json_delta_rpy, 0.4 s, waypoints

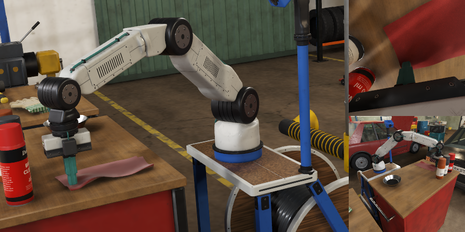R 889 336 1007, -1 0 -100, -100 0 1, 0. Camera 1098 1669 1493, -34 -91 -25, -93 37 -9

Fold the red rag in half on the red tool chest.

{"arm": {"position": {"x": -27.6, "y": -21.0, "z": 66.2}, "rotation": {"roll": 0.3, "pitch": -0.2, "yaw": -0.1}, "grip": 0.36}}
